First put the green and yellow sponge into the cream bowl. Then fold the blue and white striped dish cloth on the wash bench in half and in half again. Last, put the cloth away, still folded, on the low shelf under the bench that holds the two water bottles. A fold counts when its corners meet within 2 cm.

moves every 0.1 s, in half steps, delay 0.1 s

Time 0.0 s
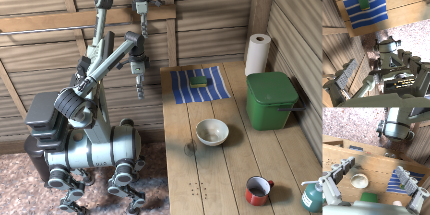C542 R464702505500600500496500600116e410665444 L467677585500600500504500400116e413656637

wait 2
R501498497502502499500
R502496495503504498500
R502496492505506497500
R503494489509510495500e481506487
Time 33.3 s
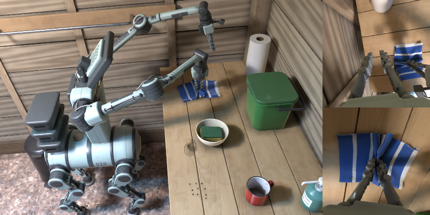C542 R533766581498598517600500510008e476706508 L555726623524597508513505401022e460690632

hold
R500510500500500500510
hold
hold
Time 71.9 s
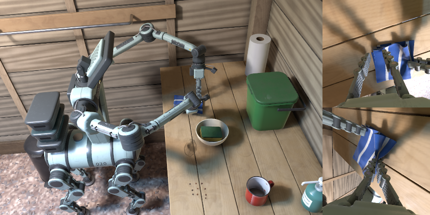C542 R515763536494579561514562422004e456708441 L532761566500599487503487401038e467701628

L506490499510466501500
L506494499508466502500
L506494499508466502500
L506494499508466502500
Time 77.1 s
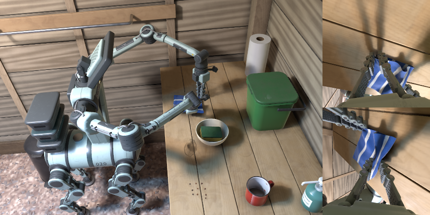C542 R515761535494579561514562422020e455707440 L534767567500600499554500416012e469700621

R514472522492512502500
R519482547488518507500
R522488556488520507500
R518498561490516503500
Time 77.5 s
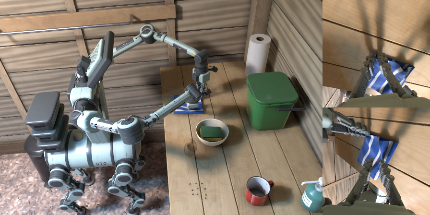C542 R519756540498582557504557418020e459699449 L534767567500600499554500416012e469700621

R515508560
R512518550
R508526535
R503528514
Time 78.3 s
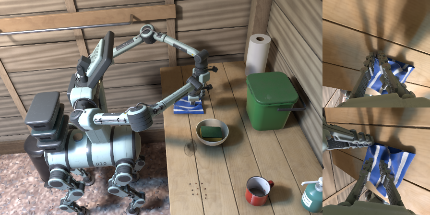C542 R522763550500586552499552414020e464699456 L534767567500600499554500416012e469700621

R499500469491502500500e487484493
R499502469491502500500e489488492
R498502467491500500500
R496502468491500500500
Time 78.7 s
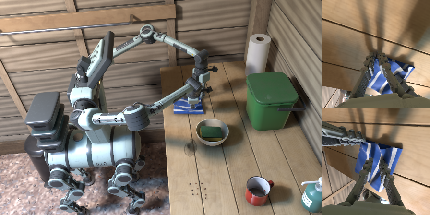C542 R521763544501588547497547412020e462697455 L534767567500600499554500416012e469700621

R499502469491502500500
R499504473493502499500
R498510480496500500500
R500510488
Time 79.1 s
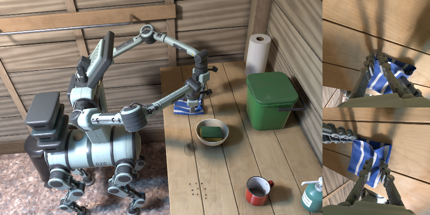C542 R520764537502591541496541409020e459695452 L534767567500600499554500416012e469700621

hold
hold
hold
R504480500
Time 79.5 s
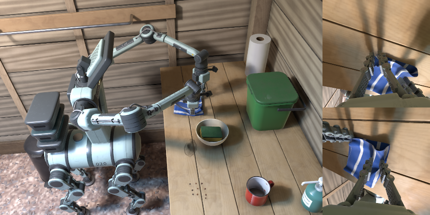C542 R521764536502591541497541409020e459696452 L534767567500600499554500416012e469700621

R508462498498502501500
R513464499491502500500
R520478503482502501500
R525492504474504503500
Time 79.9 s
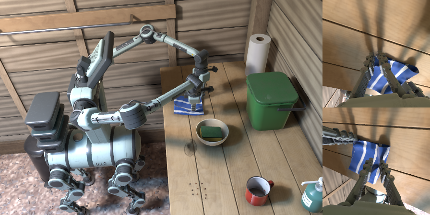C542 R523758536502593536496536407020e459693455 L534767567500600500554500416012e469700621

R524500502471504502500
R520508503479504500500
R514516501490502499500
R508524498496500500500
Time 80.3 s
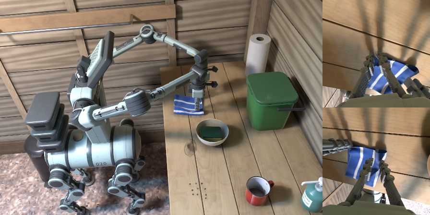C542 R527758536501598520492520402020e463689467 L534767567500600499554500416012e469700621

R505528497
R503530498
R502528499
R502516499
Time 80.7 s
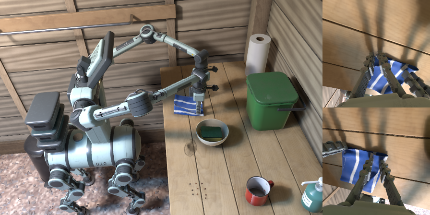C542 R528764536501598519493519402020e465691468 L534767567500600499554500416012e468700621

hold
hold
R500502500
R500498500e497492502
R497480502
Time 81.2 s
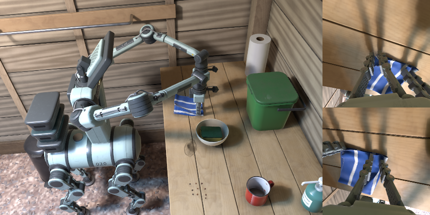C542 R528765536501598519492519402020e465691468 L534767567500600499554500416012e469700621

R492460507502500499500
R480456518506500499500
R468464529513502499500
R456474543520504498500
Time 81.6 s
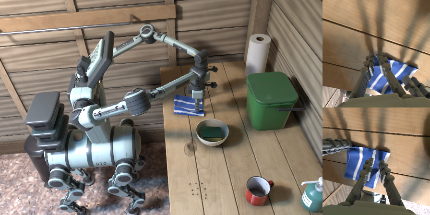C542 R526759537502598521493521403020e463688467 L534767567500600499554500416012e469700621

R446484555524504498500
R445492558527502499500
R450498551527502499500
R466514533518502499500
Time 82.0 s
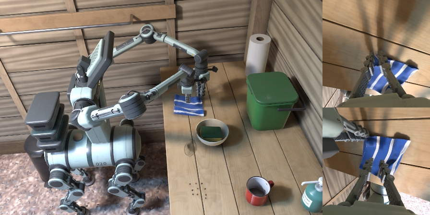C542 R515754549504593537491538408020e459687460 L534767567500600499554499416012e469700621

R480530518e499506494
R490540503e503506501
R493536492498500501500
R495522480495500503500
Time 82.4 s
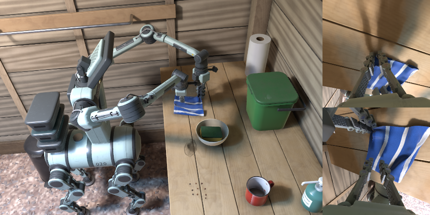C542 R509761553505590544490544411020e458689458 L534767567500600499554500416012e468701621

R496508472492500502500
R498502467491500500500
R498502467491500500500
R499502469489500501500
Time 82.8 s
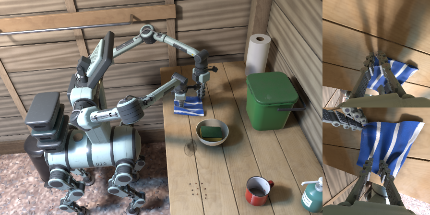C542 R508763547505592539490539409020e456688455 L534767567500600499554500416012e468701621

R497502470489500501500
R497504470489500501500
R497506470492500502500
R497510479
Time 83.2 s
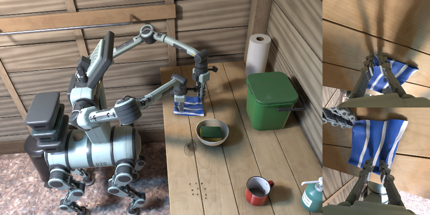C542 R507763541504594533489533406020e455687455 L534767567500600499554500416012e468701621

R500512488498500501500
R500510496
hold
hold
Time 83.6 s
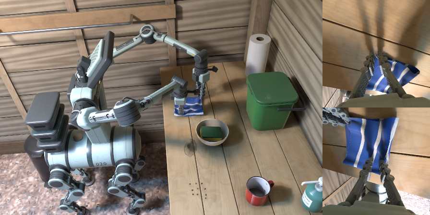C542 R507765538503595531489531406020e454688453 L534767567500600499554500416012e468701621

hold
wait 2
L501496502
L502484503
L505472509
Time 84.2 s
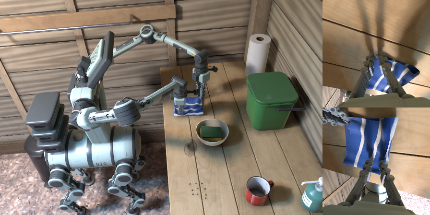C542 R507765538503595531489531406020e454688453 L534766567500600500554500416012e468700621

L506466515
L507468517
L507472517
L503484510
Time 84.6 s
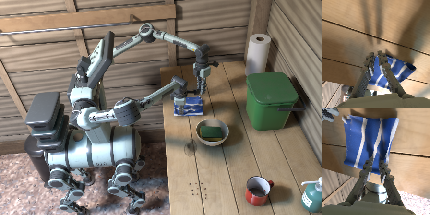C542 R507765538503595531489531406020e454688453 L536760570500600499554500416012e468699621

L502496503
L502500499
hold
L499502498500502500526
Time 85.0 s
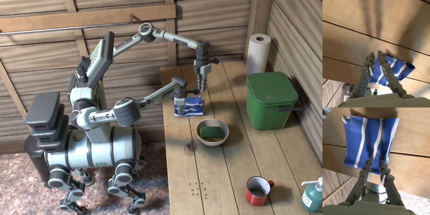C542 R507765538503595531489531406020e454688453 L536757571500600500554500416012e467698621

L496504493499510498500
L490504487497518499500
L486504478495524498500
L482508471494530497500e496494509
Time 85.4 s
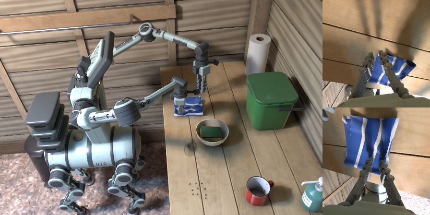C542 R507765538503595531489531406020e454688453 L535758569500600498545498411030e467698623

L480508472495532498500e498498508
L481508474495530498500e500504509
L487510480495524498500
L492512486497516499500
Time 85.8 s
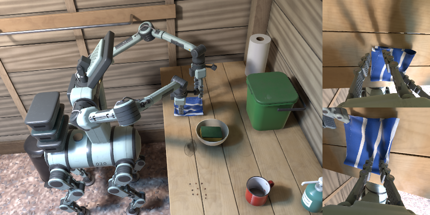C542 R507765538503595531489531406020e455687453 L531760563501600493524493403038e467698625

L496518493498508501500
L498524497
L500526500
L500524500500500500496
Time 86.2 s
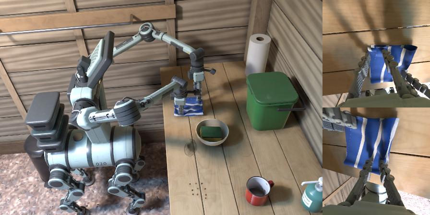C542 R507765538503595531489531406020e455687453 L530763562501600492518492402038e467700625

L499514503
L500508504500500500490
L500508504500500500490
L500506504500500500490
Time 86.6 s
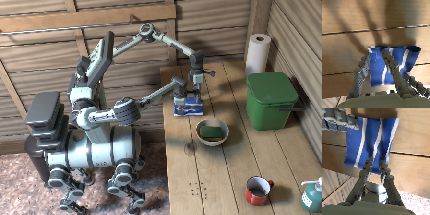C542 R507765538503595531489531406020e455687453 L530766562501600492518492402036e468701626

L500506504500500500492
L500508504500500500492
L498508505
hold
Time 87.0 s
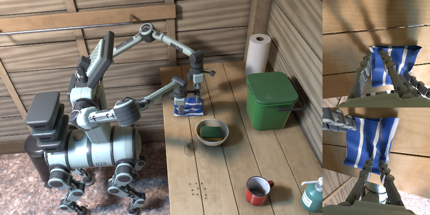C542 R507765538503595531489531406020e455687453 L529766563501600493518492402028e467701626

L500506504
hold
hold
hold
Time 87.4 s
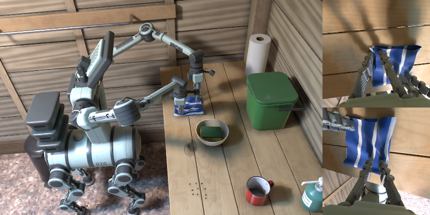C542 R507765538503595531489531406020e455687453 L529766563501600492518492402020e467701627

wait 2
L501508502500500500497
L500508504
L499506507492500498500
L499504507483500498500
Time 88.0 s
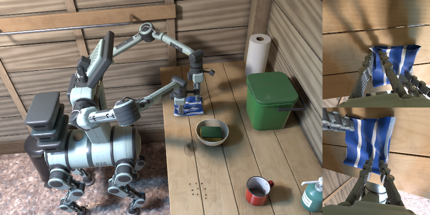C542 R507765538503595531489531406020e455687453 L529766564502600491518491402018e467701628

L499504507480500497500
L500502504482498496500
L501494502493498499500
L501486502504496503500
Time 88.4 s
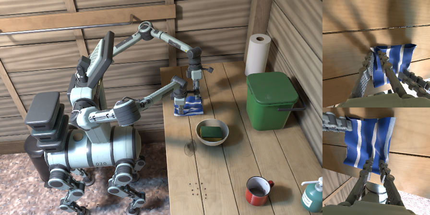C542 R507765538503595531489531406020e455687453 L529766565504597478518478404017e465704637

L504482500508492502500
L509484504511486503500
L512484505514480504500e504474461
L514482504515476506500e505476456
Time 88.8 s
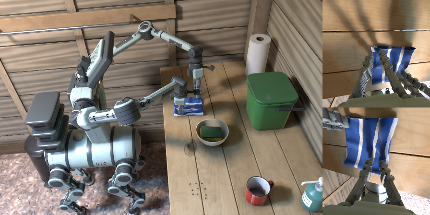C542 R507765538503595531489531406020e455687453 L531762566503599487529486405018e465700630

L516482505516476505500
L516486505515476506500
L511488503512480505500
L508490502508488502500
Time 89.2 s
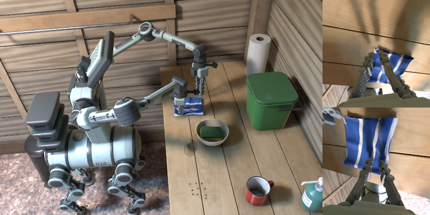C542 R507765538503595531489531406020e455687453 L534759566500600497544497410018e467698623

L504496500504494500500
hold
hold
hold
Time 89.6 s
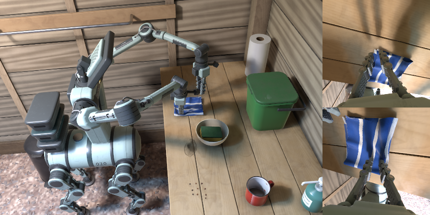C542 R507765538503595531489531406020e455687453 L534758566500600500548500412018e467697619

R497484504496490497500 L498500501497500504500
R493468508494480494500 L497500502495500507500
R487462519493474492500 L495502503492498511500
R483466523492470491500 L493502504490496515500
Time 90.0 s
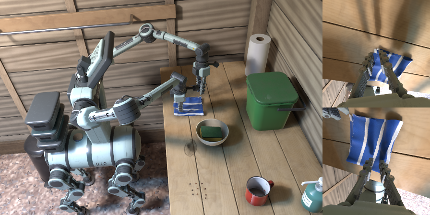C542 R506760539503596528500528404020e454686454 L534758567496600497548499412018e468698619

R482476529494468490500 L490502503489496518500
R478488531496468489500e500484521 L490502503489498518500
R477496533496468489500e500486521 L490502503489498518500
R478498535495468487500 L490502503489496518500
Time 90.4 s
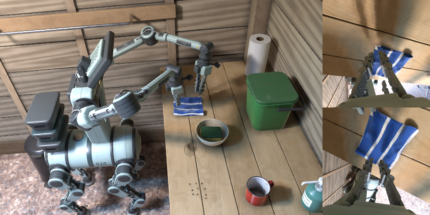C542 R501756545505597525525523406020e454683458 L532758567483598489550499414018e470702619

R477500536496468489500 L490502503487496519500
R477502536498468488500 L490502503486498517500
R477502536498468488500 L490502503488498516500
R477502536496468489500 L492502502489496518500
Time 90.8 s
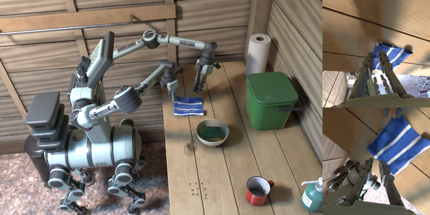C542 R496756554509597523550516415020e456681463 L530758568471593479553497415018e471707619

R477502536496468489500 L492504502489496518500
R480504534498468488500 L492504502492498514500
R483510535499472489500 L492506502494498510500
R488516536498478492500 L491508500
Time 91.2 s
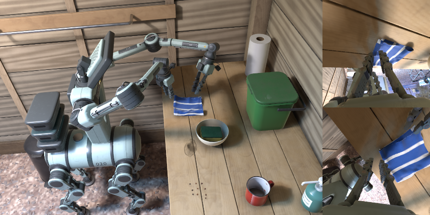C542 R491757562512597523571508430020e457680468 L528759569461587471555497416018e473712618

R495526535498488497500 L488512500
R501532531 L487514498
R515522519e511504524
R527506508
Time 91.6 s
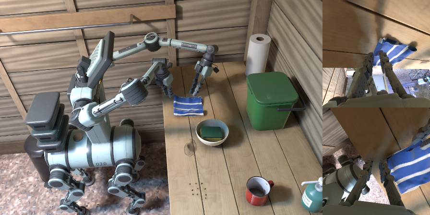C542 R492763569513597522576505435020e461681476 L525762568460587471555498417018e473713621

R531498501 L500500500
R528500500
R523502501 L500502500
R516506500
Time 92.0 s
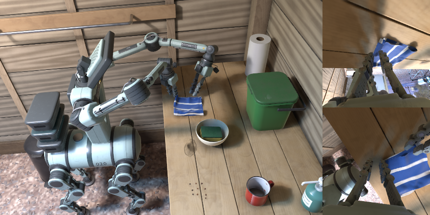C542 R498763569512597523576505435020e463683477 L525762568460587471555498417018e473713621

R507510501
R503512501
R500512500
R500510500
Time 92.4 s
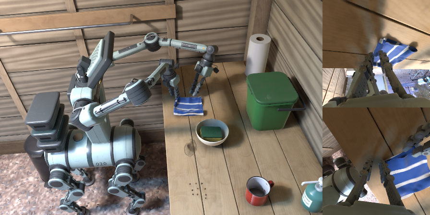C542 R499765569513597523576505435020e464684478 L525762568460587471555498417018e473713621

R500506500
hold
hold
L498510501
L497518502
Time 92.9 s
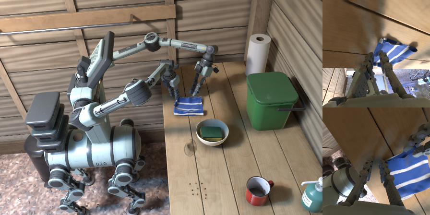C542 R499766569513597523576505435020e464685478 L525762568460587471555498417018e473713621

L497520502
L500516500
L503508501
L507502501
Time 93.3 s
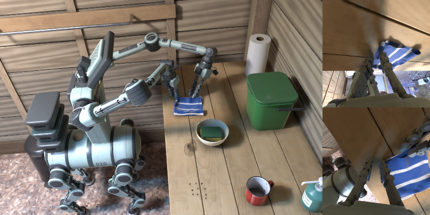C542 R499766569513597523576505435020e464685478 L525766569460587471555498417018e473714623

L511504499
L512502498
L513502499
L513502499
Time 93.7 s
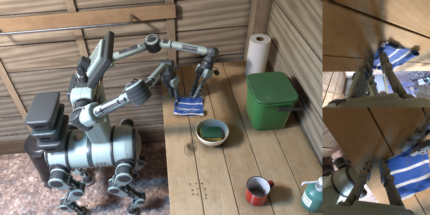C542 R499766569513597523576505435020e464685478 L527766568460587471555498417017e473715620

L512502498500500500500
L511504499
L506502499
hold
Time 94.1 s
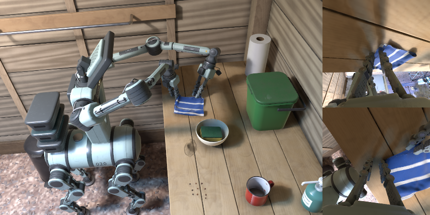C542 R499766569513597523576505435020e464685478 L529766568459586470555497417017e474717616

hold
hold
L505486502
L510472501500498500512
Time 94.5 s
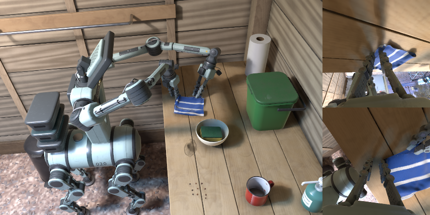C542 R499766570513597523576505435020e464685478 L529766568459587471555497417017e474717616

L508476498503490498500
L504490495508482498500
R500504500 L505496497511476496500
L507496496513472495500e489472522
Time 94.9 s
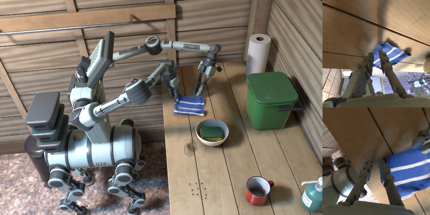C542 R499766570513597523576505435020e464685478 L531761568464588470563500422023e473713616

L507496496513470495500e489468518
L509498495513468495500e491476517
L509498495513468495500
L509498495513470495500
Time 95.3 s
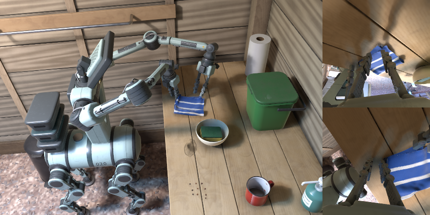C542 R499766570513597523576505435020e464685478 L533761567474593473580505440030e471707620

L509498495513470495500
L509498495513470495500
L509498495514470497500
L508498493514468497500
